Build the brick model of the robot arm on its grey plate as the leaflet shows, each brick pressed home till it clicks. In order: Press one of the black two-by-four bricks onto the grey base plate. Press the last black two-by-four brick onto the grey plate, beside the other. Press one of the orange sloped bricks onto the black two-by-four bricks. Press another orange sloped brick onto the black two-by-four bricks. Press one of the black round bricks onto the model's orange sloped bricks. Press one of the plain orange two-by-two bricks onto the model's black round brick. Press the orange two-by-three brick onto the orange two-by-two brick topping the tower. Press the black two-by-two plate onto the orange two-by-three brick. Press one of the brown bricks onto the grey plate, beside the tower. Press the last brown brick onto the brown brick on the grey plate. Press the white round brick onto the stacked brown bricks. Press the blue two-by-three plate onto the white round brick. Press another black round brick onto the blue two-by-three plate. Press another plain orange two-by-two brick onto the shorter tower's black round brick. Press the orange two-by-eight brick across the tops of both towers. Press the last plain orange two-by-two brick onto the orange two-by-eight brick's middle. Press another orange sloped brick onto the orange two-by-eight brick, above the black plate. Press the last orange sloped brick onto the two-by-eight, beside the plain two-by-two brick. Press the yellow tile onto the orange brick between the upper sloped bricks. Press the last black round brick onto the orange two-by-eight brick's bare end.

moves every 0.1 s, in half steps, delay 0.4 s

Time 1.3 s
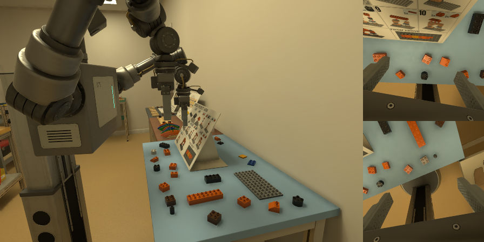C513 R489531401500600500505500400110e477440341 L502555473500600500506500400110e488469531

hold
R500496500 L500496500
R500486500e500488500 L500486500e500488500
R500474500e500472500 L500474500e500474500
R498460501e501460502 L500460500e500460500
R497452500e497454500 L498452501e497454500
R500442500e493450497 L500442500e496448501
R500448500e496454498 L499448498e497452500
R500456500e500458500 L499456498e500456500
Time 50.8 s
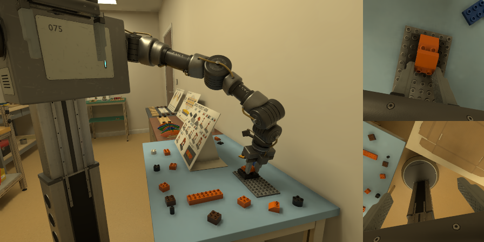C513 R449491348500600500440500420110e401400310 L570601435492593536598500521031e534499438

L498486501
L498472501
L500454503
L496448508501500502500
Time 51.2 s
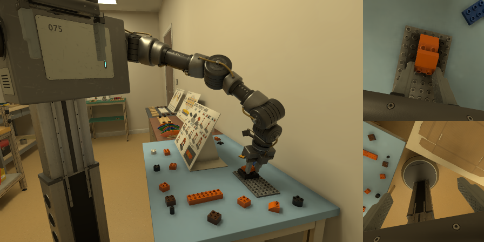C513 R449491348500600500440500420110e401400310 L570600435492593536598500521031e534499438

L498458514
L496480518
L496494512
hold
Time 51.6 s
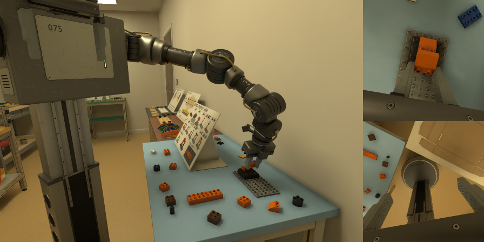C513 R449491348500600500440500420110e401400310 L570594435493593536598500521031e537494441

hold
hold
hold
hold
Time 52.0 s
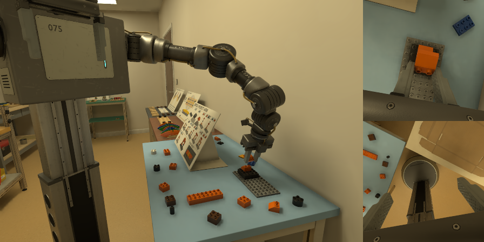C513 R449491348500600500440500420110e401400310 L569590438492593536598500521031e539488446

L483498497492482499500
L467496494484464494500
L460494492476450490500
L459492490474442487500
L462492488472438485500
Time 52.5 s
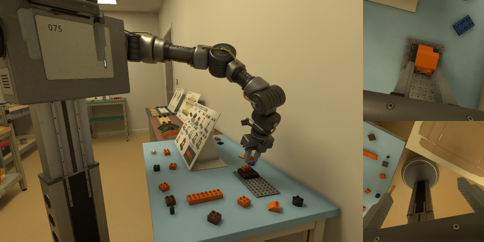C513 R449491348500600500440500420110e401400310 L569590438492593537598500521031e539488446

L464494487473438482500
L467496484475438479500
L470496485478436476500
L471498486481436474500
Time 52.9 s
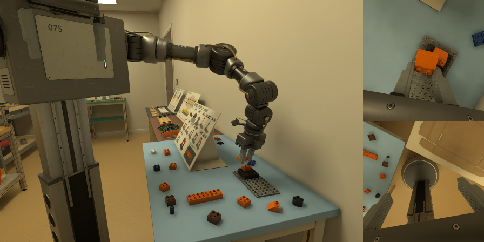C513 R449491348500600500440500420110e401400309 L562589436489597520587499550031e543485463

L473502490485436472500
L473504492489438471500
L473506492491438470500e497518490
L477514495495440469500
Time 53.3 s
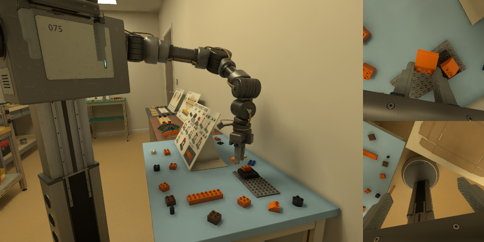C513 R449491348500600500440500420110e401400309 L555588433499600501558500582031e542486482

L478520496498438470500
L483530500504438470500
L487538502506440471500e495536383
L492552503507452475500e492526381
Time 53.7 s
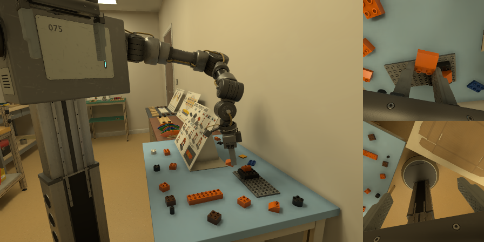C513 R449491348500600500440500420110e401400309 L551588432518598496522500597031e541490487

L500556503506468484500e487524409
L501550504504484492500
L501542504
L500526503
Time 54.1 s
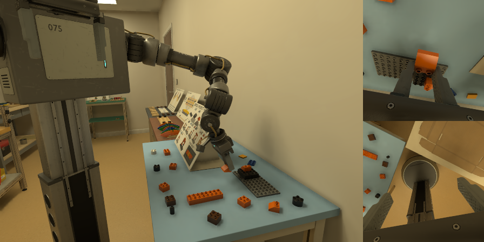C513 R449491348500600500440500420110e401400310 L546593431537593507480500598031e540497471

L500514503
L500504500
hold
L499500498
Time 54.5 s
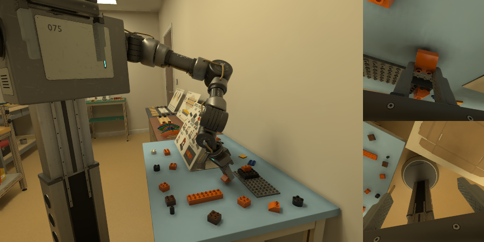C513 R449491347500600500440500420110e401400310 L546604432544588519461500592031e538502459

hold
hold
L501500502500498500515
L500500500
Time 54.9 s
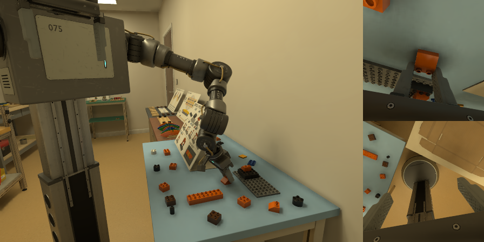C513 R449491348500600500440500420110e401400310 L546606432544588519461500592031e538503459

L500500500500500500500
hold
L497500500497500507500
L494500499491500519500
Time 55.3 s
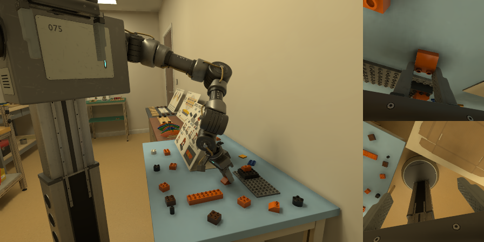C513 R449491348500600500440500420110e401400310 L546606432544588519461500592031e538503459

L492502499488500531500
L490502497485500538500
L491502494483502539500
L490502493482502540500
